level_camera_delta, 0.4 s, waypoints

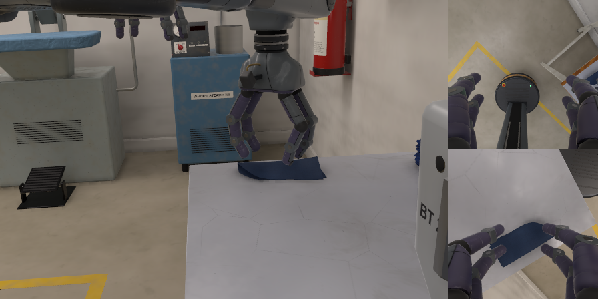R 74 273 799, -1 100 -2, -85 0 53, 68, tips 22 -44 176, 22 44 176, -22 44 176, -22 -44 176. L -177 77 1107, 0 100 0, 75 0 -66, 151, tips 22 88 176, 22 -88 176, -22 -88 176, -22 88 176. Camera 330, -1 32 95, 100 4 0

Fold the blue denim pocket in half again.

R486498506501467502501t500500500i500500501m500501501r500500500 L500500500
